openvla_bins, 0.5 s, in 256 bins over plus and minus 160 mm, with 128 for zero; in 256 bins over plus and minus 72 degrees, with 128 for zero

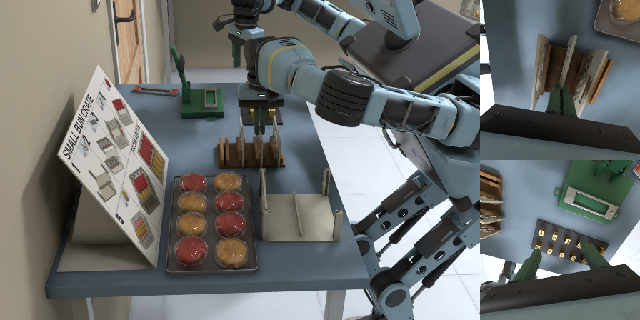R 16 -267 1646, -1 86 51, -58 -42 70, 75. L 51 -79 1473, -1 86 51, -100 1 -5, 3. Base. Camera 756, 1 -86 -51

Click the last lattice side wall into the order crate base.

128 128 128 128 128 128 174 128 106 114 128 128 128 2 128 128 128
